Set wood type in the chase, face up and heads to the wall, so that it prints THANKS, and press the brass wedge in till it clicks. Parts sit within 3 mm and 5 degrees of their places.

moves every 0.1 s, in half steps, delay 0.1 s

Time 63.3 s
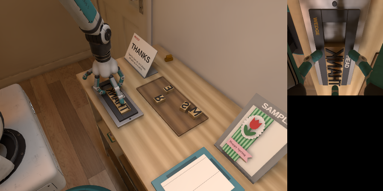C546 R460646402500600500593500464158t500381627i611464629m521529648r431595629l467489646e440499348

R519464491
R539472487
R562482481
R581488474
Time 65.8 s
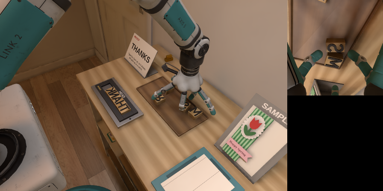C546 R536645379500600500600500497158t500381627i611464629m520528647r431595629l467490646e477512335

R497516501
R498518499
R499514497
R499508497
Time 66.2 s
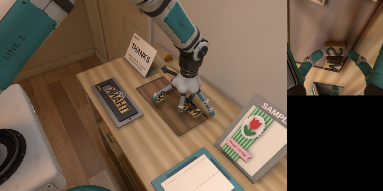C546 R536648380500600500600500497158t500381627i611464629m520528647r431595629l467490646e478514336

R499502497
hold
hold
Rm497496501l504501501
hold
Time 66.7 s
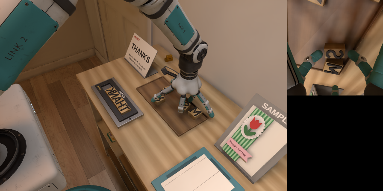C546 R536649380500600500600500497158t500381627i611464629m520528647r431595629l467490646e478514336

Rl504501501
Rm497496501l504501501
Rm497496501l504501501
Rl504501501
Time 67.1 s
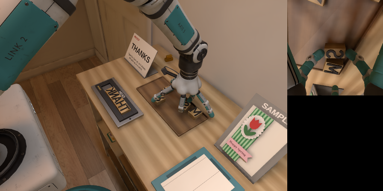C546 R536649380500600500600500497158t500381627i611464629m517524648r431595629l471491648e478514336

Rm497496501l504502501
hold
Rm497496500l504502500
R499500497m496494499l505503500
hold
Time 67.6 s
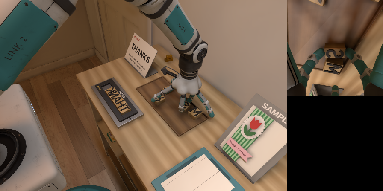C546 R536649380500600500600500497158t500381627i611464629m517522651r431595629l472491651e478514336

hold
R499482497
R495464497
R485456499
R469460501
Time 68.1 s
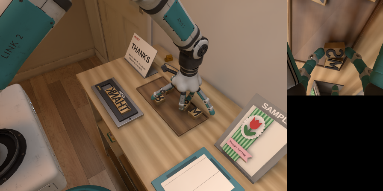C546 R535645380500600500600500497158t500381627i611464629m517521651r431595629l472491652e477512335

R446466501500502500500
R424474502500504500500
R408480503499510502500
R401484504501514503500
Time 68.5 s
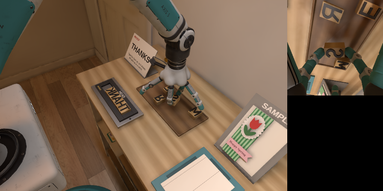C546 R522638381500600500600500494158t500381627i611464629m517521651r431595629l472491652e469504334

R398488505502516501500
R397492503500518500500
R397496503499520502500
R399498503499520502500
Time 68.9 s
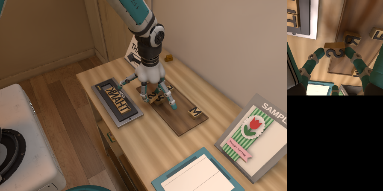C546 R500637382501600500598499481158t500381627i611464629m517521651r431595629l472491652e458496333

R401496504499518502500
R403494503502516501500
R416498500502514501500
R432504499499510502500
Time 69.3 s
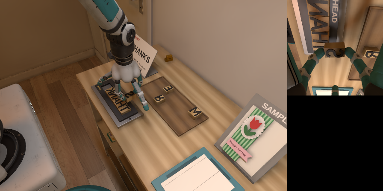C546 R479636384501600500595500468158t500381627i611464629m517521651r431595629l472491652e447491333

R454512498499506502500
R474516499
R488510497
R497502496502500501500
